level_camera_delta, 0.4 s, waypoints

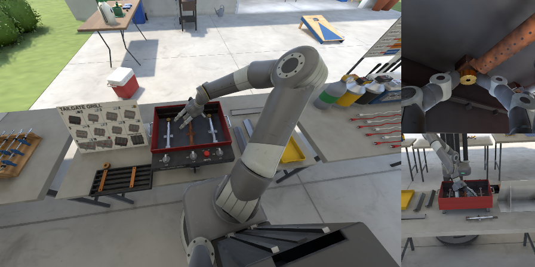R -76 679 613, -37 90 23, -70 -10 -71, 21, tips 0 -23 175, 30 100 175, 0 21 178, -30 96 176. Base. Head -15 55. Camera 774, 0 82 57, 100 0 0

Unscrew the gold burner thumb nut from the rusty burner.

R500499500500500500513t500493500i500514491m500507500r500516491 B500500500 E499500
